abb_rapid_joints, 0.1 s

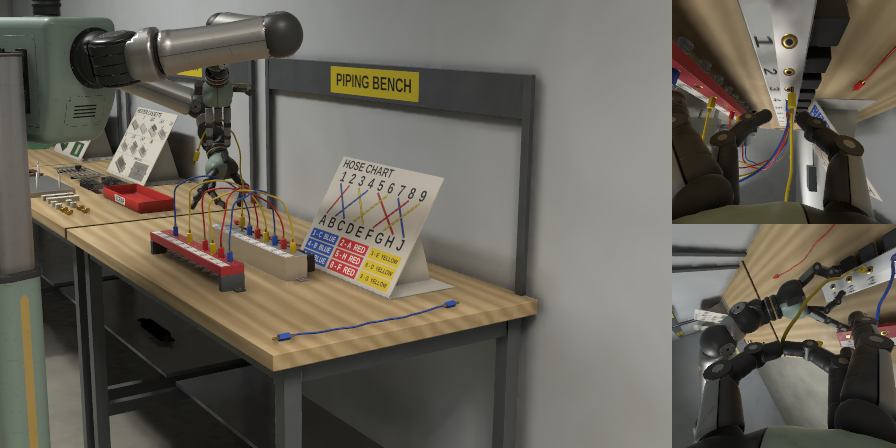R joints 104 54 -92 134 -55 -11 -58, 503 -70 361, 45 50 -74, -50 -55 -67, 0, tips 0 -10 130, 23 78 145, 0 5 132, -23 77 145. L joints 83 16 -108 71 -44 33 -48, 547 -66 133, -25 -60 -76, 93 -38 0, 27, tips 0 23 145, 23 -102 129, 0 -22 147, -23 -103 129. Torso joints 877. Base. Camera -1157 -1925 608, 74 64 -21, 66 -75 0
T_ROB_R: MoveAbsJ [103.8,54.2,-92.1,134.2,-55.2,-11.3,-57.8], vmax, fine, tool0;
T_ROB_R: g_MoveTo 0.0;
T_ROB_R: Set_thumb [0.0,-10.0,129.9];
T_ROB_R: Set_index [23.0,78.1,145.3];
T_ROB_R: Set_middle [0.0,5.1,131.8];
T_ROB_R: Set_ring [-23.0,77.4,145.2];
T_ROB_L: MoveAbsJ [83.3,16.0,-108.0,71.1,-43.8,32.5,-48.4], vmax, fine, tool0;
T_ROB_L: g_MoveTo 27.3;
T_ROB_L: Set_thumb [0.0,23.3,144.7];
T_ROB_L: Set_index [23.0,-102.2,129.2];
T_ROB_L: Set_middle [0.0,-21.7,146.5];
T_ROB_L: Set_ring [-23.0,-102.5,129.0];
Set_torso [877.0];
Set_base [0.0,0.0,0.0];

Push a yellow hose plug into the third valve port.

T_ROB_R: g_MoveTo 0.5;
T_ROB_R: Set_thumb [0.0,-4.9,126.8];
T_ROB_R: Set_index [23.0,77.8,145.4];
T_ROB_R: Set_middle [0.0,-3.1,126.9];
T_ROB_R: Set_ring [-23.0,77.8,145.0];
T_ROB_L: MoveAbsJ [80.4,17.3,-105.4,73.7,-42.2,26.0,-42.8], vmax, fine, tool0;
T_ROB_L: g_MoveTo 27.9;
T_ROB_L: Set_thumb [0.0,23.4,144.6];
T_ROB_L: Set_index [23.0,-101.6,129.8];
T_ROB_L: Set_middle [0.0,-21.9,146.6];
T_ROB_L: Set_ring [-23.0,-102.6,128.9];
Set_base [0.0,-0.1,0.0];
